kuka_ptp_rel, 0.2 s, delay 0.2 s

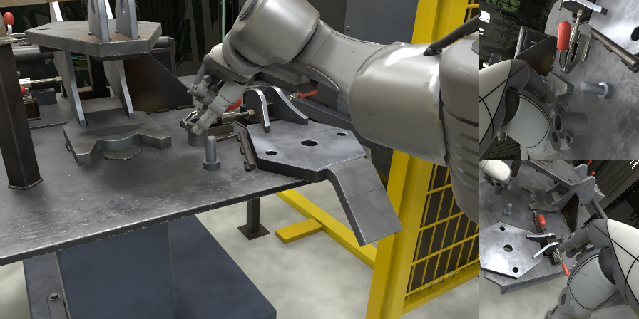R joints 10 116 8 125 -82 61 -136, 449 -339 327, 0 0 -100, 100 0 0, 104, tips 9 -10 133, 25 112 135, 7 113 135, -11 113 131. L joints 69 26 -69 82 38 -46 3, 796 -57 112, 54 13 -83, -35 93 -8, 15, tips 15 -27 134, 17 -69 135, 7 -48 68, -11 -46 60. Torso joints 629. Camera 557 543 341, 25 -87 -42, -96 -27 0

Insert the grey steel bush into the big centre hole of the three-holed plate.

L: PTP_REL {A1 -0.28, A2 -0.87, A3 -0.68, A4 3.15, A5 1.13, A6 2.26, A7 -2.41}
L: GRIP(0.1)
